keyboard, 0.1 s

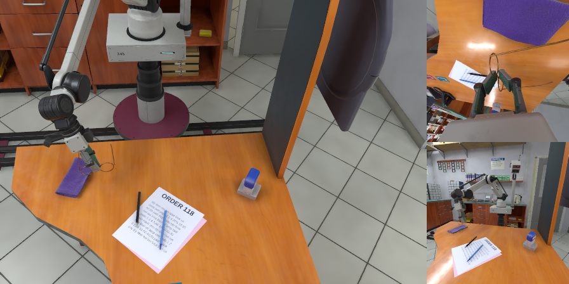R -324 1002 785, 37 91 -18, -20 27 94, 6. Base. Camera 1862, 5 73 68, 100 -7 0

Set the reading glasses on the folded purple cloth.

> a21 f3 s8 e3 x6
